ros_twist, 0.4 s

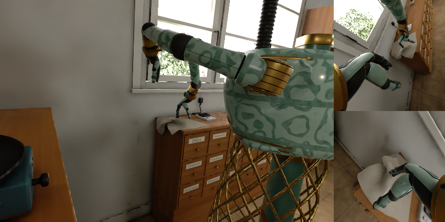R 324 -360 825, -16 12 -98, 76 -62 -20, 81, tips 13 -11 103, 18 88 105, 3 90 105. L 432 -103 1035, 0 1 -100, -9 100 1, 46, tips 13 -9 105, 17 -69 105, 3 -69 105. Camera 217 682 1088, 19 -96 -22, -98 -21 7

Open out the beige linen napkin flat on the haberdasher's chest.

right_twist: {linear: {x: 0.015, y: 0.016, z: -0.092}, angular: {x: 0.00, y: 0.01, z: -0.01}}
right_gripper: {position: 0.081}
right_thumb: {thumb_x: 0.000, thumb_y: 0.000, thumb_z: 0.000}
right_index: {index_x: 0.000, index_y: 0.000, index_z: 0.000}
right_middle: {middle_x: 0.000, middle_y: 0.000, middle_z: 0.000}
left_twist: {linear: {x: 0.001, y: -0.003, z: -0.001}, angular: {x: 0.00, y: 0.00, z: 0.00}}
left_gripper: {position: 0.046}
left_thumb: {thumb_x: 0.000, thumb_y: 0.000, thumb_z: 0.000}
left_index: {index_x: 0.000, index_y: 0.000, index_z: 0.000}
left_middle: {middle_x: 0.000, middle_y: 0.000, middle_z: 0.000}
